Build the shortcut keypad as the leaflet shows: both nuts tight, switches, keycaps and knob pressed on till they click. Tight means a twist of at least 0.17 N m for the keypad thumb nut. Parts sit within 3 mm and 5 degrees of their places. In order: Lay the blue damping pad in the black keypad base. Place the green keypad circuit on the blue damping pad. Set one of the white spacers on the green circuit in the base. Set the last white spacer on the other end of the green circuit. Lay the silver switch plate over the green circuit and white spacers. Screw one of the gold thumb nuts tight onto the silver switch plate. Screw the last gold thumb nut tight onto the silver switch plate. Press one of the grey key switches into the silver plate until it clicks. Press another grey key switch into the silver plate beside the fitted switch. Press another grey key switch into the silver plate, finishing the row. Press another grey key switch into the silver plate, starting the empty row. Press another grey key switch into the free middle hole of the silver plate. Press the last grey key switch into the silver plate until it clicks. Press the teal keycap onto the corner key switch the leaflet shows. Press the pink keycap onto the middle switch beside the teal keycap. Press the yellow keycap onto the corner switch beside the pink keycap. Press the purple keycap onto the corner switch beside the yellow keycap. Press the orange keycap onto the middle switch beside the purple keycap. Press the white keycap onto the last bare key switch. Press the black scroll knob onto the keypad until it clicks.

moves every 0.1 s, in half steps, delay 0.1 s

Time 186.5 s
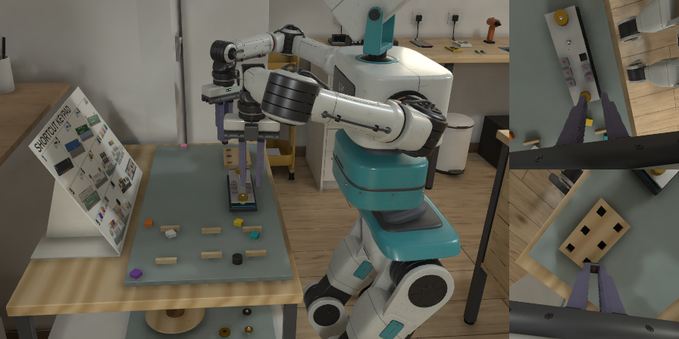C525 R475650624497600500420498440015e525587678 L496646536500600500600500499026e512569463

R532490390497528499500e444480449 L513492385497524499500
R529490388497528499500e441480438 L515494389497524499500
R530490390498528501500e442478431 L515500402497520499500
R530490390498528501500 L511506420498516501500
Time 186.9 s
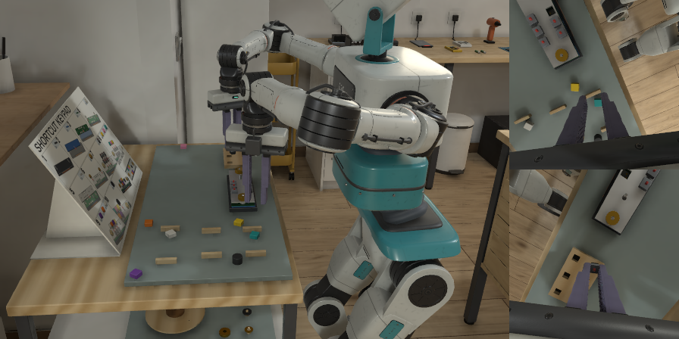C525 R483647596498600501408498460015e513582666 L499644508500600500598500479026e526572441

R530490390498528501500 L506510449498510501500
R532490391499528498500 L504514475499506498500
R530494397497528499500 L501510489
R527500406498526501500
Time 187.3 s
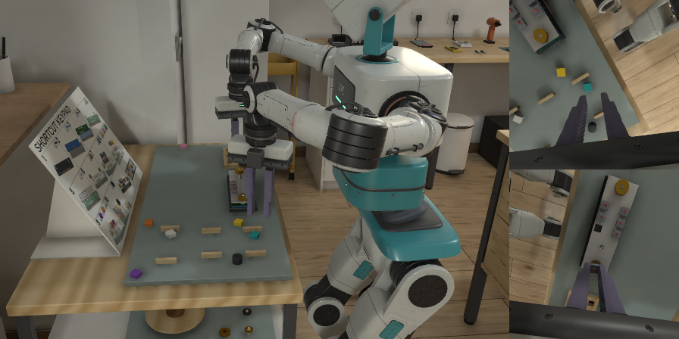C525 R490645571498600501402499481015e501577647 L501646499501600500596499472026e535576432

R522510429498518501500e480492435
R513518453498510501500e488498460
R504524480498506501500e493506481
R501524496
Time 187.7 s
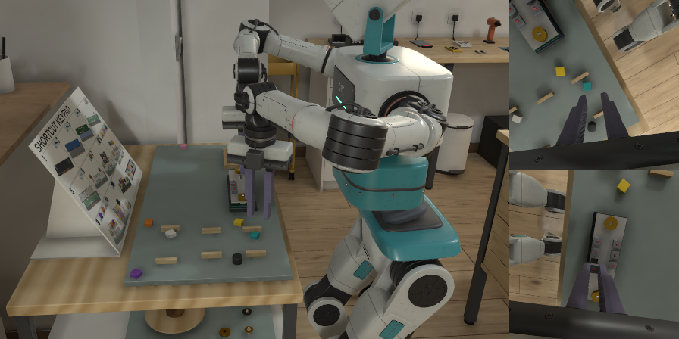C525 R495648557498600501400498493015e496576632 L501646498501600500596499472026e535577432

R503514501
R501506502
hold
hold
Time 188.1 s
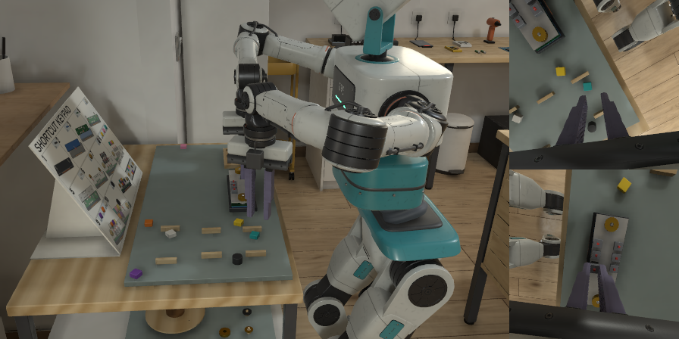C525 R495651557498600501400498494015e495577632 L501646498501600500596499472026e535576432

R500502500
R499504498
R499504498
R500504500
hold
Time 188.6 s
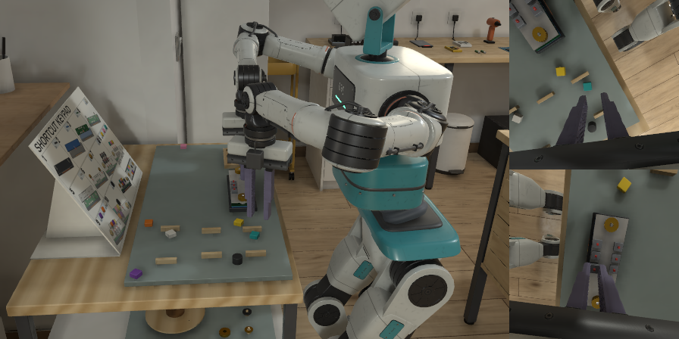C525 R495651557498600501400498494015e495577631 L501646498501600500596499472026e535576432

R498502501
R499502498
R501504497
R499506498
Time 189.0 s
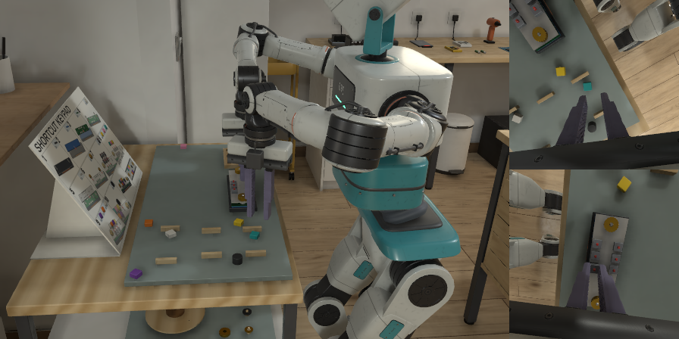C525 R495652557498600501400498493015e495578631 L501646498501600500596499472026e535576432

R500508500
hold
hold
R500512500
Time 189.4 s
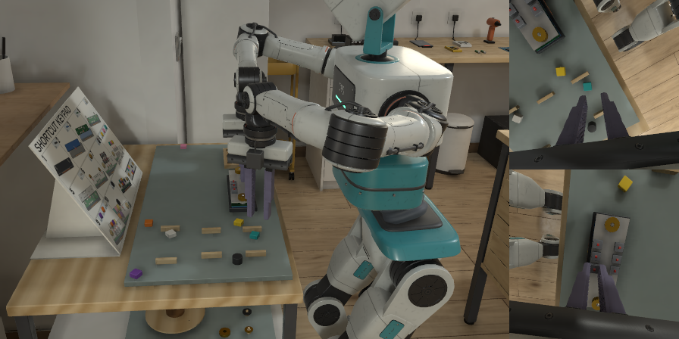C525 R495653557498600501400498494015e495578631 L501646498501600500596499472026e535576432

R500520500
R500524500
R500526500
R500522500
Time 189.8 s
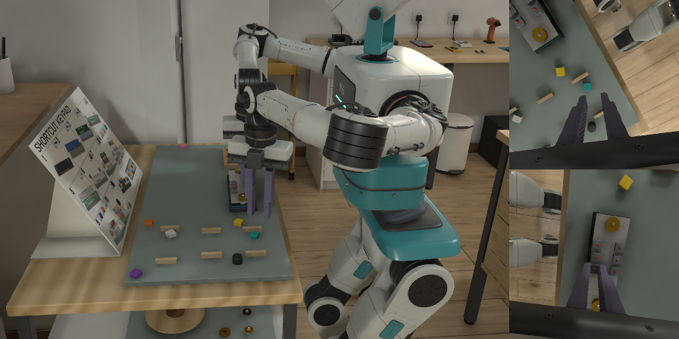C525 R495654557497600501400498494015e495579631 L501646498501600500596499472026e535576432

R500520500
hold
R500518500
R500510500
R500504500
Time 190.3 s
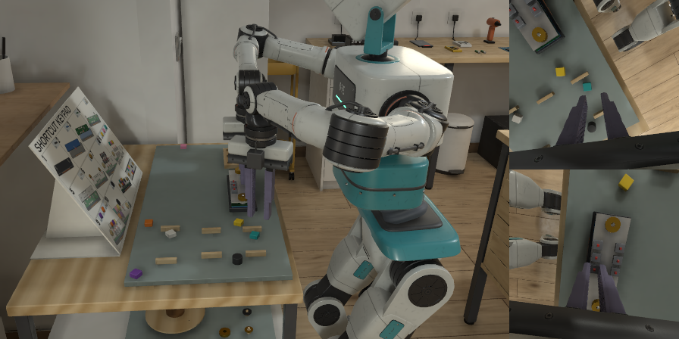C525 R495654557497600501400497494015e495579631 L501646498501600500596499472026e535576432

R500502500
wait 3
R500502500500500500514
R500502500500500500511
hold
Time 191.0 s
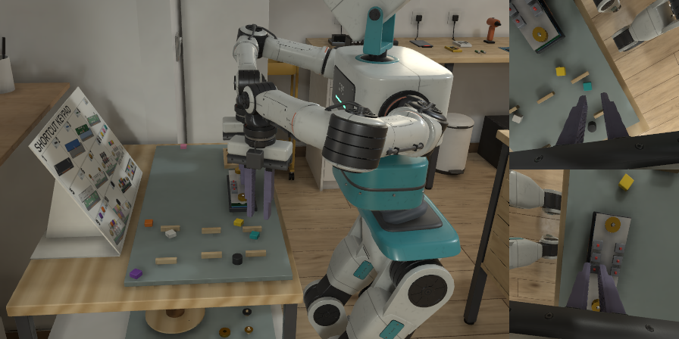C525 R495654557498600501400498494015e495579631 L501646498501600500596499472026e535576432

hold
hold
hold
R500498500
R500492500
